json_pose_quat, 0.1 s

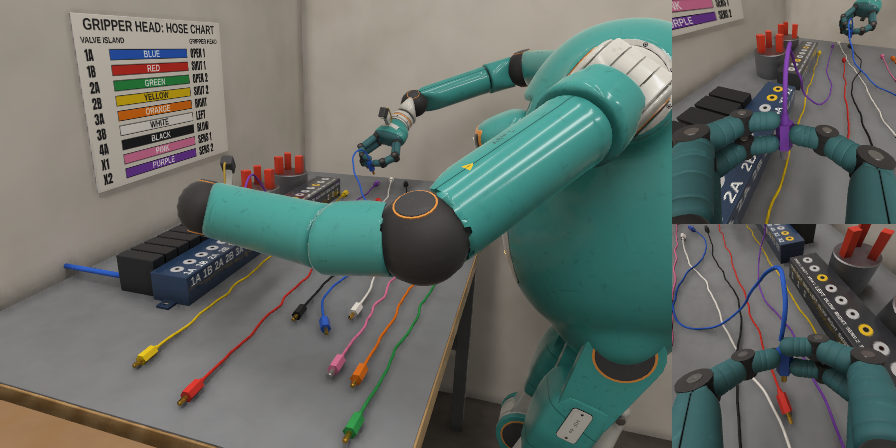R 482 -266 110, 29 76 -58, 94 -32 5, 3, tips 0 -11 130, 12 5 128, -12 12 131. L 555 217 119, 30 -90 -33, -95 -31 -2, 7, tips 0 13 129, 12 -11 131, -12 -11 131. Base. Camera 97 968 391, 34 -88 -32, -93 -36 -1
{"right": {"position": [0.482, -0.266, 0.110], "rotation": [0.248, -0.718, -0.526, -0.383], "gripper": 0.003, "thumb": [0.000, -0.011, 0.130], "index": [0.012, 0.005, 0.128], "middle": [-0.012, 0.012, 0.131]}, "left": {"position": [0.555, 0.217, 0.119], "rotation": [0.333, 0.655, -0.485, 0.475], "gripper": 0.007, "thumb": [0.000, 0.013, 0.129], "index": [0.012, -0.011, 0.131], "middle": [-0.012, -0.011, 0.131]}, "base": [0.000, 0.000, 0.000]}

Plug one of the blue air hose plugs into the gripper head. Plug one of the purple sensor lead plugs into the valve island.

{"right": {"position": [0.509, -0.213, 0.113], "rotation": [0.248, -0.718, -0.447, -0.472], "gripper": 0.000, "thumb": [0.000, 0.006, 0.117], "index": [0.012, -0.004, 0.123], "middle": [-0.012, -0.005, 0.122]}, "left": {"position": [0.563, 0.181, 0.121], "rotation": [0.306, 0.665, -0.408, 0.545], "gripper": 0.000, "thumb": [0.000, 0.003, 0.123], "index": [0.012, -0.002, 0.126], "middle": [-0.012, -0.003, 0.127]}}
